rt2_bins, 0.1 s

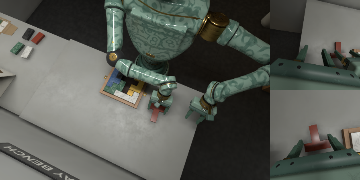R 447 164 926, 46 4 -89, 10 -100 0, 84. L 440 339 1020, 49 -4 -87, -9 -100 0, 47. Base. Camera 649 105 1823, -28 -11 -96, -40 92 1

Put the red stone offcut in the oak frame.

0 131 128 119 128 128 130 129 128 128 128 128 128 128 145 128 128 128
